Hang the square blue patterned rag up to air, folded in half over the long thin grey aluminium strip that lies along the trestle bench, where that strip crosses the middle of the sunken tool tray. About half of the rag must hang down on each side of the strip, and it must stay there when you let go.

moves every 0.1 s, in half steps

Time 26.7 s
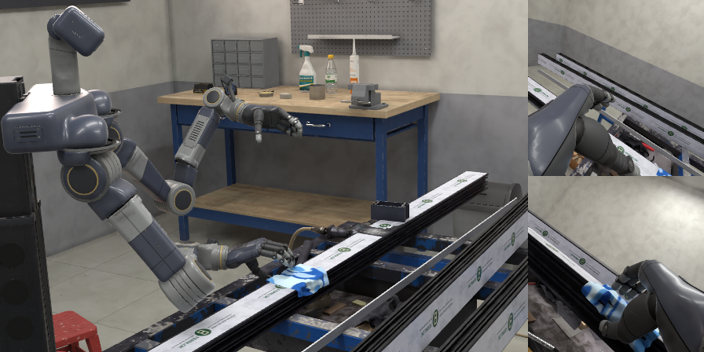C514 R506673700577564493564423494049t515514625i521579625m504579625r488580622l473582609e455650627 L507600770531550419405518474096t515512623i521394624m504394625r487393622l472396602e432644777

R518508487
R516502486
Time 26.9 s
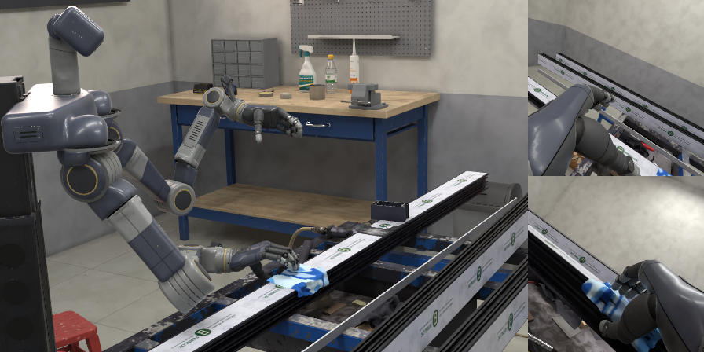C514 R509674699576564493564423494049t515514625i521579625m504579625r488580622l473582609e455650626 L507600770531550419405518474096t515512623i521394624m504394625r487393622l472396602e432644777

R514500486
R508500491
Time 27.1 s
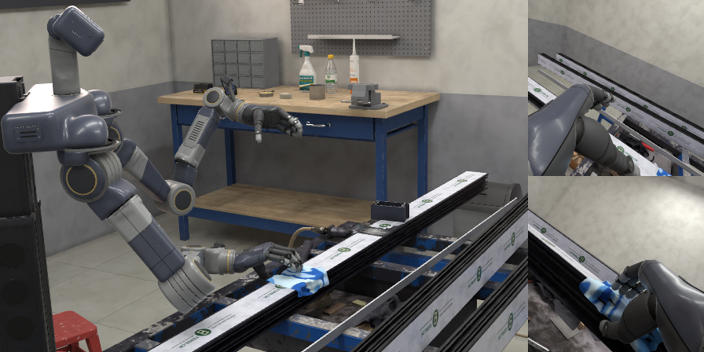C514 R510674697576564493564423494050t515514625i521579625m504579625r488580622l473582609e455650625 L507600770531550419405518474096t515512623i521394624m504394625r487393622l472396602e432644777

hold
hold
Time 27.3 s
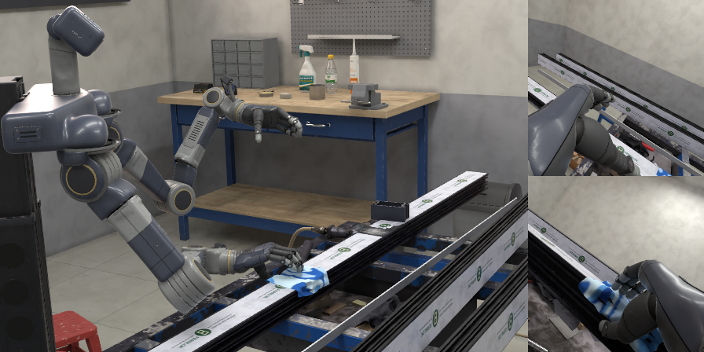C514 R511674697576564493564423494050t516514625i521579625m504579625r488580622l473582609e455649625 L507600770531550419405518474096t515512623i521394624m504394625r487393622l472396602e432644777

R498494498t499503499i500499500r500494500l500494500
R498490498t500509499i500496500m500498500
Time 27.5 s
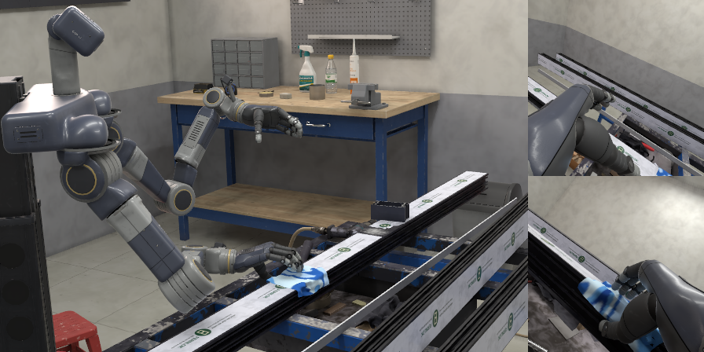C514 R510674697576564493564423494050t516514624i521579625m504579625r488577622l473579609e455649624 L507600770531550419405518474096t515512623i521394624m504394625r487393622l472396602e432644777

R496488499t501519497i500491499m500496500
R494486499
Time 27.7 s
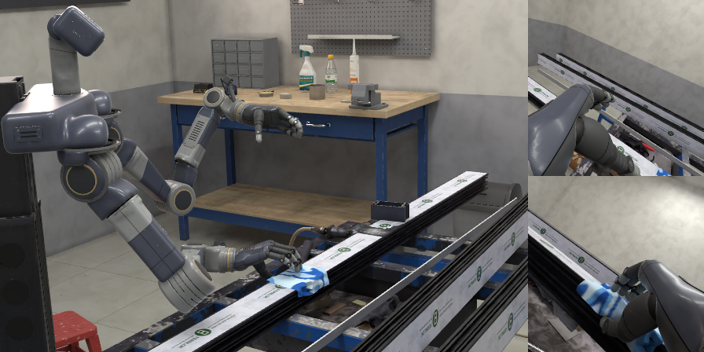C514 R510673697576564493564423494039t517520624i521573625m504577625r488574622l473576609e456649624 L507600770531550419405518474096t515512623i521394624m504394625r487393622l472396602e432644777

R492488499i500494499m500496499r500497500l500497500
R492484499t500515497i500495499m500495499r500496500l500496500
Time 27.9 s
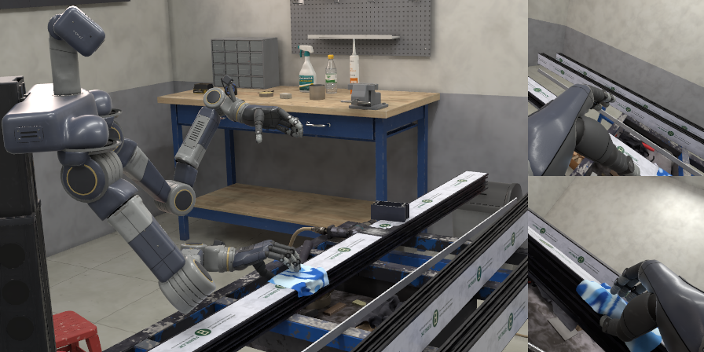C514 R510673697576564493564423494037t517520624i521570624m504574624r488573622l473575609e456649624 L508600770531550419405518474096t515512623i521394624m504394625r487393622l472396602e432644777

R492482501t500517496i500495499m500495499r500496500l500496500
R488480502t499520496i500495500m500496500r500497500l500497500
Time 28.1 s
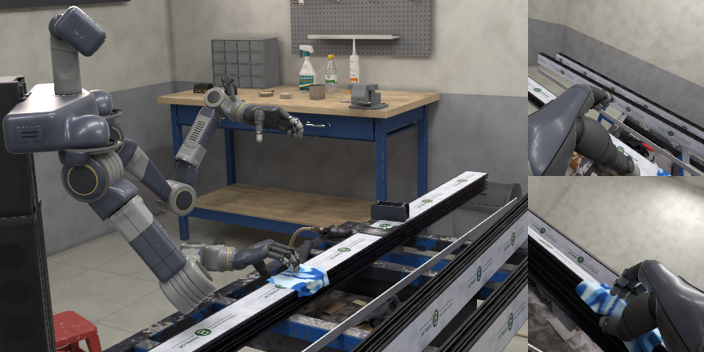C514 R510672697576564493564423494033t517521624i521566623m504571624r488570622l473572609e456649624 L508600770531550419405518474096t515512623i521394624m504394625r487393622l472396602e432644777

R486478502t499522495i500496500m500496500r500497500l500497500
R488488500i500496500m500497500r500497500l500496500
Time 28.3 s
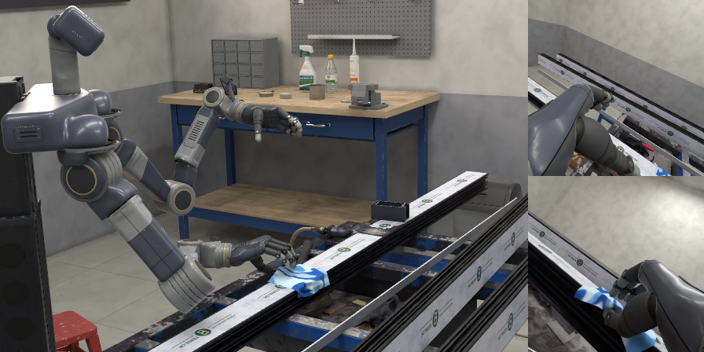C514 R508670698577564493563423494018t517533622i521564624m504569624r488568622l473571609e456649625 L507599770532550419405519474096t515512623i521394624m504394625r487393622l472396602e432644777

R494496499t499509498m500496500r500496500l500496500
R494500501i500498500r500496500l500496500
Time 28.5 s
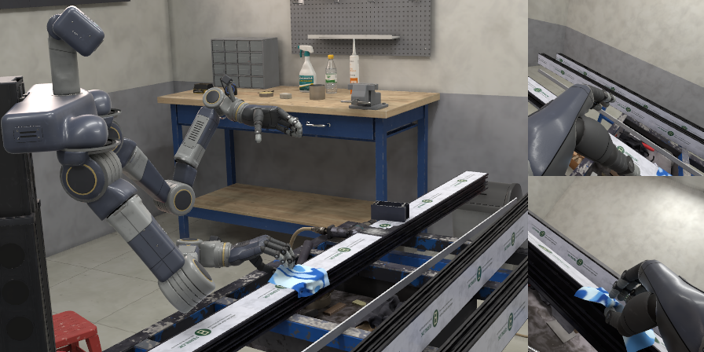C514 R508670698577564493564423494015t517535622i521562624m504567624r488566622l473568609e455649625 L507600770531550419405518474096t515512623i521394624m504394625r487393622l472396602e432644777

Rt499507498i500498500m500497500r500496500l500497500
R492498501t500509498i500496500m500497500r500497500l500497500
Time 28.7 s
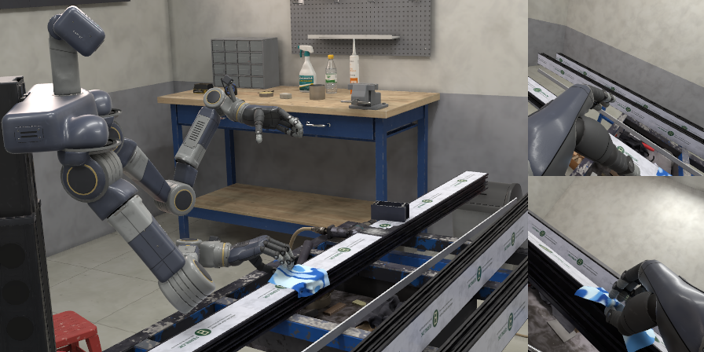C514 R507670698576564493564423494012t517535622i521561624m504565624r488564622l472566609e455650625 L507600770531550419405518474096t515512623i521394624m504394625r487393622l472396602e432644777

R491496503t500510497i500496499m500497500r500497500l500497500
R493494503t500512496i500495499m500496499r500497500l500497500
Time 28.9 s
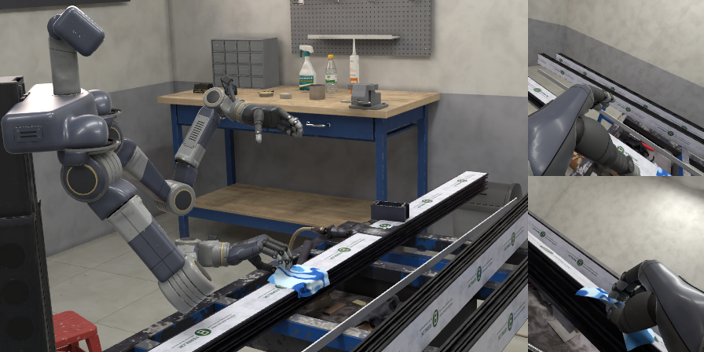C514 R506670699577564493564423494003t517542620i521558623m504563624r488562622l472564609e455650625 L507600770531550419405518474096t515512623i521394624m504394625r487393622l472396602e432644777

R494496501t499505499i500498500m500497500r500497500l500497500
Rt500502500i500498500l500497500
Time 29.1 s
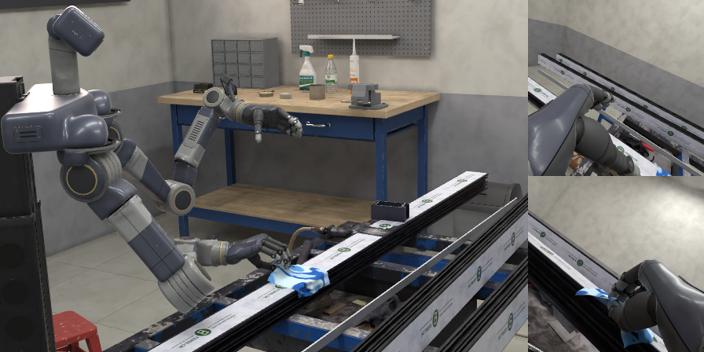C514 R506669699577564493564423494000t516544620i521558624m504561624r488560622l472562609e455650626 L507600770531550419405518474096t515512623i521394624m504394625r487393622l472396602e432644777

Rt500500501r500498500
Rt500502500i500497499m500498500r500497500l500498500
Rl500498500
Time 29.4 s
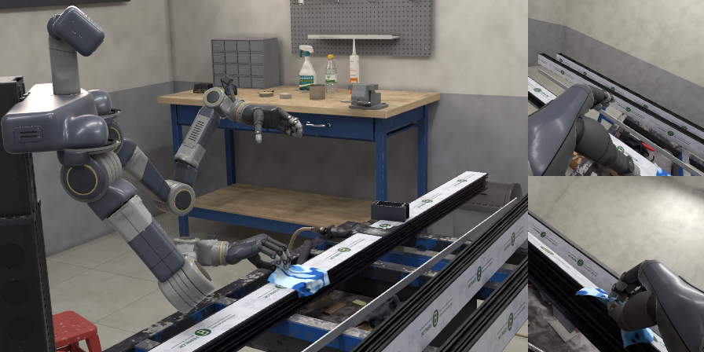C514 R506669699576564493564423494000t516544621i521558624m504561624r488559622l472561609e455650626 L507600770531550419405518474096t515512623i521394624m504394625r487393622l472396602e432644777

Rt500503499i500496499m500498500r500498500l500498500
Rm500498500l500498500
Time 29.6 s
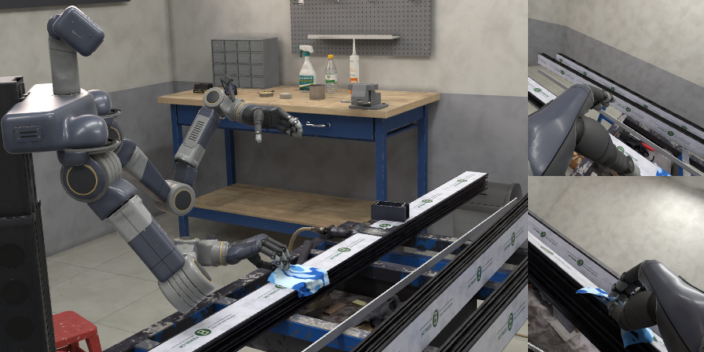C514 R506669699576564493564423494000t516544621i521558624m504559624r488557622l472559609e455650626 L507600770531550419405518474096t515512623i521394624m504394625r487393622l472396602e432644777

R498498500t500503499r500499500
R498494498i499496499r500499500
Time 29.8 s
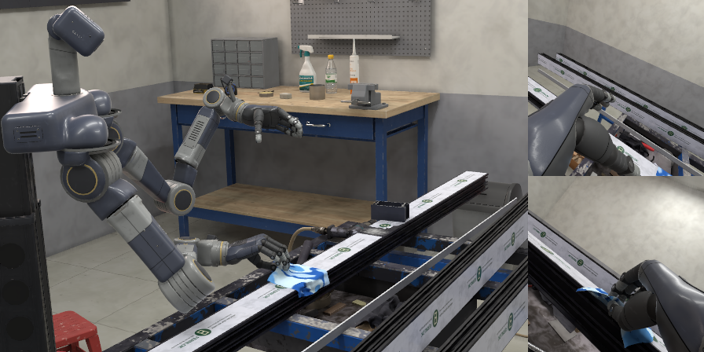C514 R506669699576564493564423494000t516544621i521557624m504558624r488557622l472558609e455650626 L507600770531550419405518474096t515512623i521394624m504394625r487393622l472396602e432644777

R501482496t500504499i499495499m500499500l500499500
R505468495r500499500e513486496
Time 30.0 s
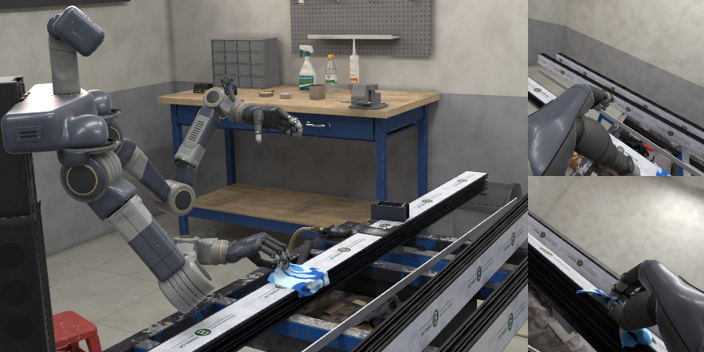C514 R506668699576564493564423494000t516544621i521557624m504558624r488556622l472558609e456650626 L507600770531550419405518474096t515512623i521394624m504394625r487393622l472396602e432644777

R509452493m500499500r500499500l500499500e519482493
R513440492t500505498i500494498r500498500l500499500e520482491
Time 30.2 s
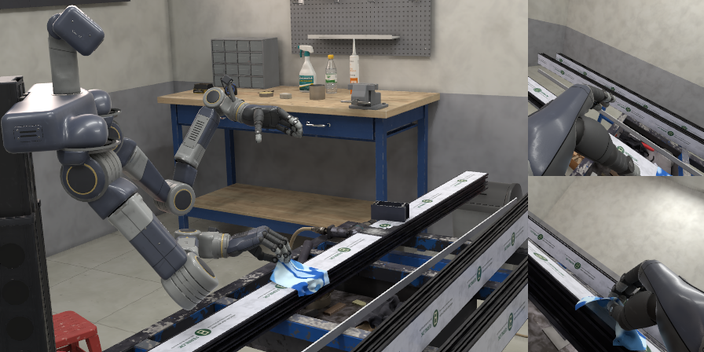C514 R507663698576564493564423494000t516544621i521557624m504557624r488556622l472557609e458648625 L507600770531550419405518474096t515512623i521394624m504394625r487393622l472396602e432644777

R520436491m500499500l500499500e520480491
R528436490m500499500e520478491
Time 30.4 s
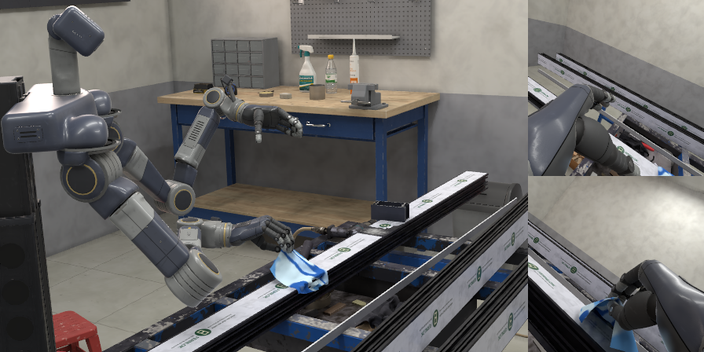C514 R510656697576564493564423494000t516544621i521557624m504557624r488554622l472557609e460645624 L507600770531550419405518474096t515512623i521394624m504394625r487393622l472396602e432644777

R538436488e522474489
R547438487t501505498e524472490
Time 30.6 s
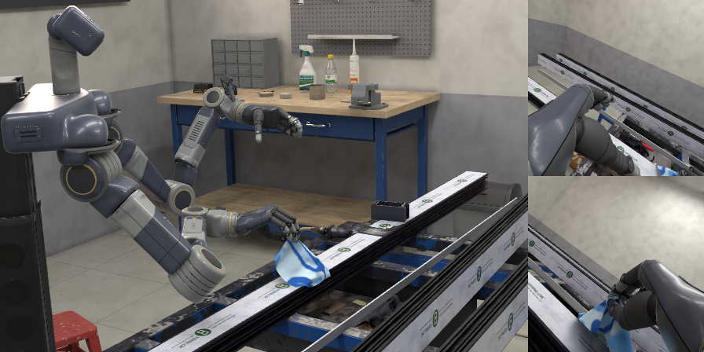C514 R514649696576564493564423494000t516544621i521557624m504556624r488554622l472556609e462643623 L507600770531550419405518474096t515512623i521394624m504394625r487393622l472396602e432644777

R553440488l500499500e524472490
R551446488e520472491
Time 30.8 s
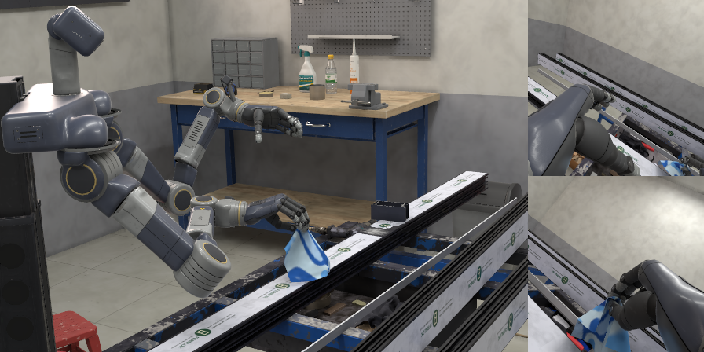C514 R520642695576564493564423494000t516544621i521557624m504556624r488554622l472556609e465639622 L507600770531550419405518474096t515512623i521394624m504394625r487393622l472396602e432644777

R538458490e515478492
R523472494
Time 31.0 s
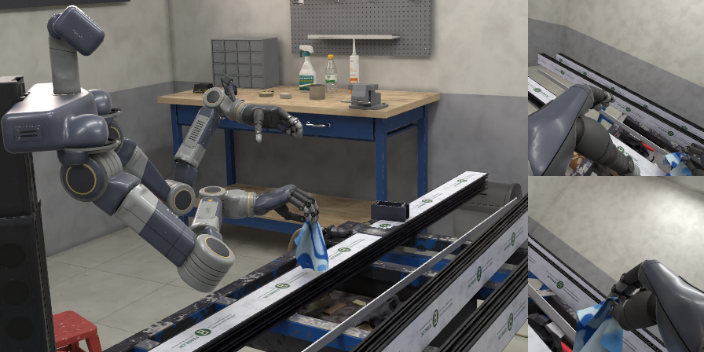C514 R525637694576564493564423494000t516544621i521557624m504556624r488554622l472555609e467637621 L507600770531550419405518474096t515512623i521394624m504394625r487393622l472396602e432644777

R509486495
R500494498
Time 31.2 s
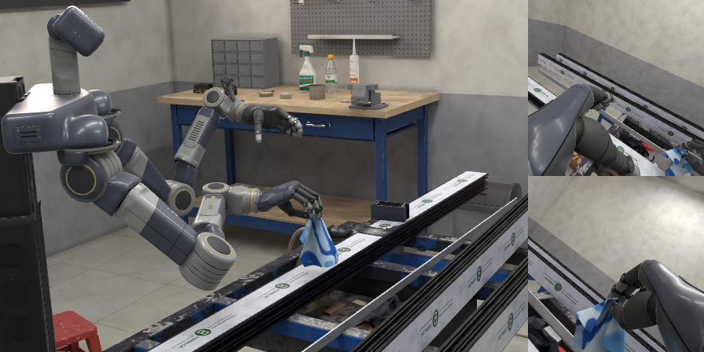C514 R526636694576564493564423494000t516544621i521557624m504556624r488554622l472555609e467636621 L507600770531550419405518474096t515512623i521394624m504394625r487393622l472396602e432644777

hold
hold
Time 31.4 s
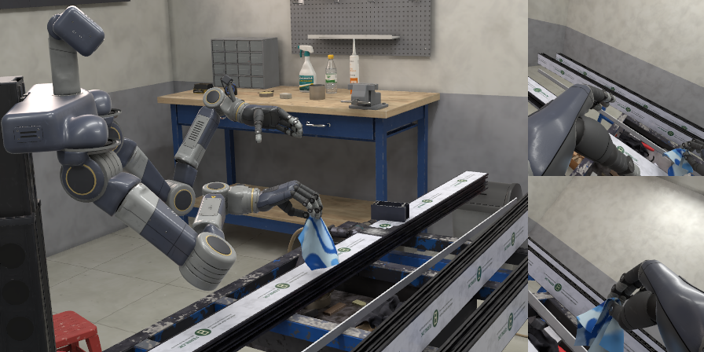C514 R526636694576564493564423494000t516544621i521557624m504556624r488554622l472555609e467636621 L507600770531550419405518474096t515512623i521394624m504394625r487393622l472396602e432644777

hold
hold
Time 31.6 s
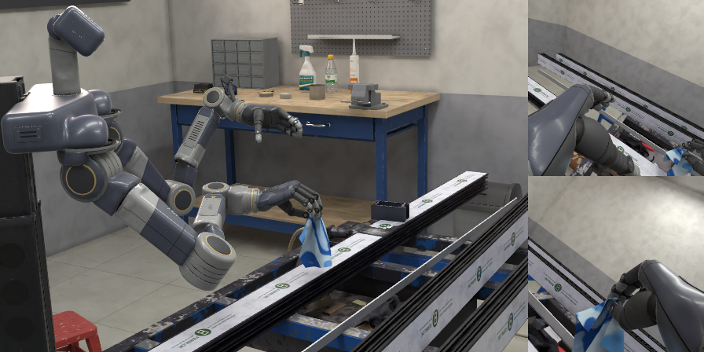C514 R526636694576564493564423494000t516544621i521557624m504556624r488554622l472555609e467636621 L507600770531550419405518474096t515512623i521394624m504394625r487393622l472396602e432644777

hold
R496500497
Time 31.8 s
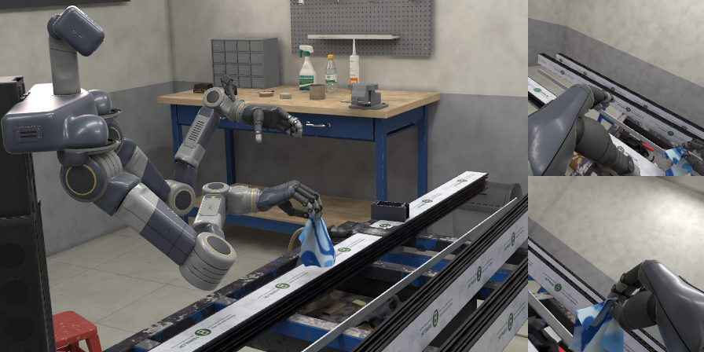C514 R526636694576564493564423494000t516544621i521557624m504556624r488554622l472555609e467636621 L507600770531550419405518474096t515512623i521394624m504394625r487393622l472396602e432644777

hold
hold
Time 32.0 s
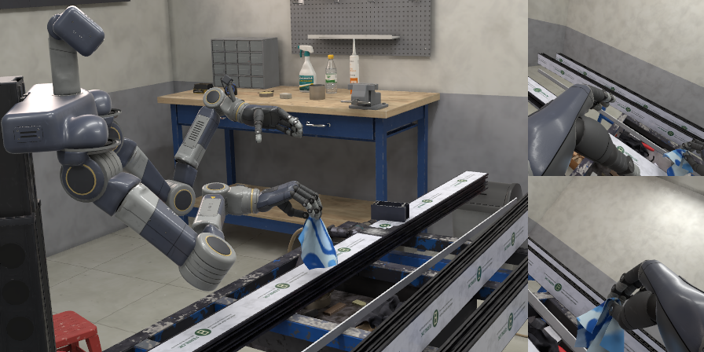C514 R526636694576564493564423494000t516544621i521557624m504556624r488554622l472555609e467636621 L507600770531550419405518474096t515512623i521394624m504394625r487393622l472396602e432644777

R498498498
hold
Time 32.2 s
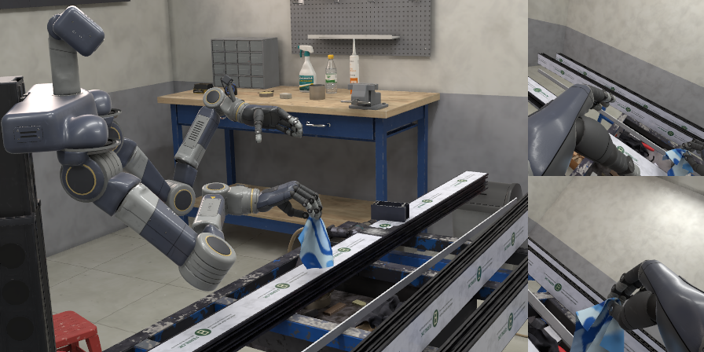C514 R526636694576564493564423494000t516544621i521557624m504556624r488554622l472555609e467636621 L507600770531550419405518474096t515512623i521394624m504394625r487393622l472396602e432644777

hold
hold
